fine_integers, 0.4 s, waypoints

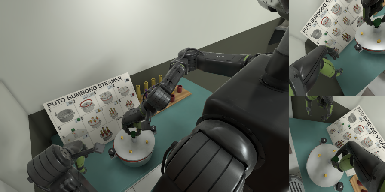R 352 157 966, 0 0 -100, 83 56 0, 9, tips 15 31 124, 15 65 125, 7 45 62, -10 43 56, -22 42 50. L 369 369 972, 0 0 -100, -93 36 0, 41, tips 15 -19 124, 23 -75 125, 6 -75 125, -10 -40 66, -22 -39 60. Base. Camera 11 356 1470, 61 -49 -62, -66 -75 -6
35189,15727,96557,14808,27682,8,894,1463,3117,12419,1511,6493,12514,656,4529,6230,-1005,4319,5566,-2200,4194,5046,36876,36902,97163,-17827,25843,4,4056,1511,-1930,12403,2344,-7474,12532,648,-7499,12504,-968,-4008,6638,-2161,-3934,5997,0,0,0

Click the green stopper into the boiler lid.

35339,15595,95957,14811,27677,8,0,1568,3928,12212,1663,5774,12300,655,4456,6307,-1037,4261,5591,-2129,4113,5109,36904,36831,97175,-17824,25837,19,4079,1522,-1914,12414,2340,-7387,12484,602,-7503,12515,-979,-4023,6521,-2144,-3890,5969,38,56,6
